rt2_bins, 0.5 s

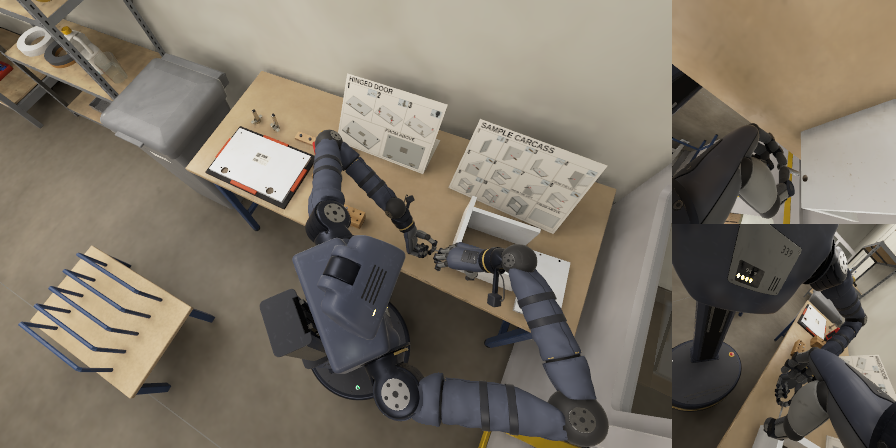R 347 -14 305, 0 0 -100, -68 73 0, 68, tips 15 5 124, 21 88 125, 4 88 125, -13 88 122, -28 90 109. L 394 110 99, 60 -79 -12, 38 15 91, 0, tips 18 -37 106, 19 -54 108, 7 -44 67, -10 -42 60, -21 -41 54. Base. Camera 39 -175 1282, 5 41 -91, 92 -37 -11

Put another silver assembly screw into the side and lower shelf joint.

0 128 128 128 128 128 128 73 128 128 128 128 128 128 128 128 128 128 128 128 128 128 128 131 125 128 128 128 128 255 128 128 128 128 128 128 128 128 128 128 128 128 128 128 128 128 128 128
